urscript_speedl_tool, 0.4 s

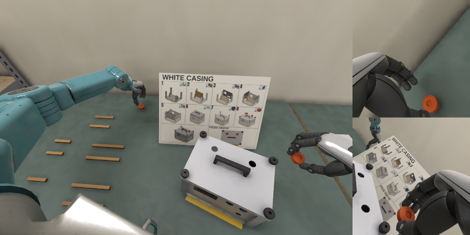R 307 353 191, -15 93 35, -37 -38 85, 22, tips 15 28 124, 24 65 126, 6 66 125. L -188 529 617, 0 100 0, -25 0 -97, 48, tips 15 -16 124, 24 -78 125, 7 -79 126. Base. Head 23 47. Camera 1441, 0 73 68, 100 0 0

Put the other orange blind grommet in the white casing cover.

speedl(in_tool([0.000, 0.000, 0.000, 0.00, 0.00, 0.00]), a=5) # right
rq_move(234) # right
set_thumb([0.000, 0.000, 0.000]) # right
set_index([0.000, 0.000, 0.000]) # right
set_middle([0.000, 0.000, 0.000]) # right
speedl(in_tool([0.002, -0.001, 0.045, 0.00, 0.00, 0.00]), a=5) # left
rq_move(128) # left
set_thumb([0.000, 0.000, 0.000]) # left
set_index([0.000, 0.000, 0.000]) # left
set_middle([0.000, 0.000, 0.000]) # left
set_base([0.000, 0.000, 0.000])
set_head([0.00, 0.00])
